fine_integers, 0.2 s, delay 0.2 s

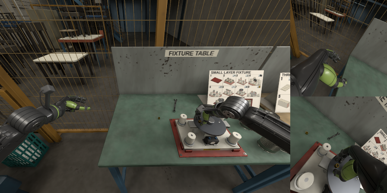R 490 -300 138, 1 0 -100, 100 -1 1, 25, tips 14 27 124, 24 66 125, 6 68 125, -10 40 61, -22 40 55. L 517 304 233, 54 -61 -57, -74 -67 1, 63, tips 15 -8 124, 24 -86 126, 6 -86 125, -10 -40 66, -21 -39 59. Base. Camera 110 0 583, 80 0 -60, 0 -100 0
48972,-29981,13832,22242,22051,51,2470,1402,2719,12377,2411,6622,12533,643,6756,12482,-1001,4034,6105,-2201,4048,5494,51724,30391,23280,22783,-10111,11813,6313,1491,-782,12423,2403,-8597,12570,640,-8592,12526,-979,-4018,6614,-2125,-3855,5907,0,0,0

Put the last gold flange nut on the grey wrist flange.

48953,-30029,13844,22233,22062,51,2304,1482,2810,12458,2340,6608,12536,643,6556,12482,-1012,4022,6384,-2140,3943,5934,51710,30375,23292,22775,-10104,11811,6352,1498,-813,12423,2400,-8616,12569,636,-8532,12532,-985,-4015,6600,-2079,-3864,5885,-9,-2,-2
